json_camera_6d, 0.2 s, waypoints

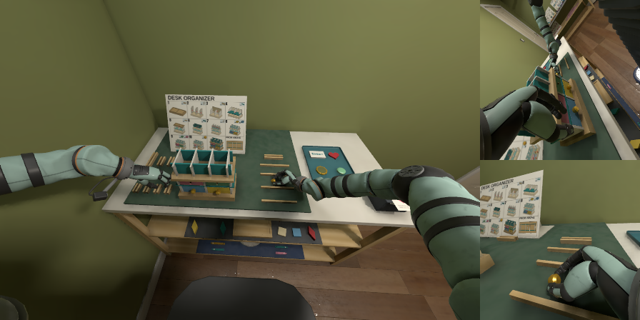R 163 96 753, -77 37 52, 11 -72 68, 7, tips 13 26 104, 13 53 105, 5 37 57. L -274 87 550, 1 56 83, -96 23 -15, 20, tips 12 -23 105, 18 -56 105, 4 -56 105. Base. Camera 1435, 0 -69 -72
{"right": {"position": [0.163, 0.096, 0.753], "rotation": [-0.626, -0.586, -0.514, 0.115, -0.721, 0.683], "gripper": 0.007, "thumb": [0.013, 0.026, 0.104], "index": [0.013, 0.053, 0.105], "middle": [0.005, 0.037, 0.057]}, "left": {"position": [-0.274, 0.087, 0.550], "rotation": [0.271, 0.799, -0.537, -0.963, 0.229, -0.146], "gripper": 0.020, "thumb": [0.012, -0.023, 0.105], "index": [0.018, -0.056, 0.105], "middle": [0.004, -0.056, 0.105]}, "base": [0.000, 0.000, 0.000]}

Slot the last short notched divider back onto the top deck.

{"right": {"position": [0.163, 0.093, 0.750], "rotation": [-0.626, -0.586, -0.514, 0.115, -0.722, 0.683], "gripper": 0.000, "thumb": [0.014, 0.034, 0.102], "index": [0.014, 0.046, 0.103], "middle": [0.005, 0.037, 0.056]}, "left": {"position": [-0.274, 0.087, 0.550], "rotation": [0.271, 0.799, -0.537, -0.963, 0.229, -0.146], "gripper": 0.020, "thumb": [0.012, -0.024, 0.105], "index": [0.019, -0.055, 0.105], "middle": [0.004, -0.056, 0.105]}, "base": [0.000, 0.000, 0.000]}
